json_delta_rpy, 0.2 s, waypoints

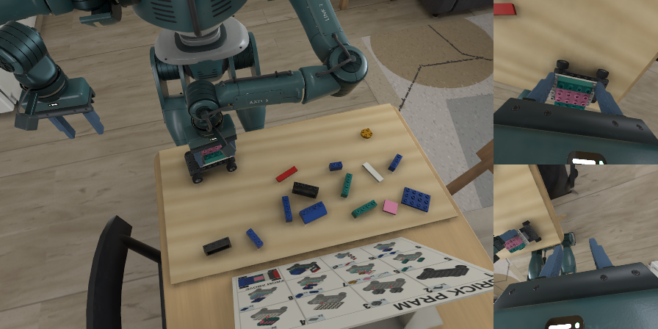R 340 -271 242, 0 0 -100, -2 -100 0, 50. L 364 -11 88, 0 0 -100, 18 -98 0, 75. Base. Camera 793 21 752, -50 5 -86, 18 98 -4

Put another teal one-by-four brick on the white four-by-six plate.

{"right": {"position": {"x": 0.0, "y": 0.1, "z": -0.2}}, "left": {"position": {"x": 0.1, "y": 0.1, "z": 1.1}, "rotation": {"roll": -0.1, "pitch": 0.0, "yaw": 0.0}}, "base": {"forward": 0.2, "left": -0.1, "turn_left": 0.0}}
